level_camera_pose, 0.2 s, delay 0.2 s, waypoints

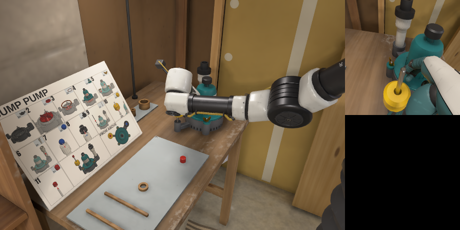R 27 500 873, -30 89 33, 72 -2 69, 67, tips 15 6 125, 24 88 125, 6 88 126, -10 41 64, -22 40 57. Base. Camera 1410, 0 52 85, 100 0 0
R507625468470589533572498569067t500500500i500500500m500500500r500500500l500500500 B500500500

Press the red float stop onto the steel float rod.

R509619466470589533572499569067r500500502l501500501
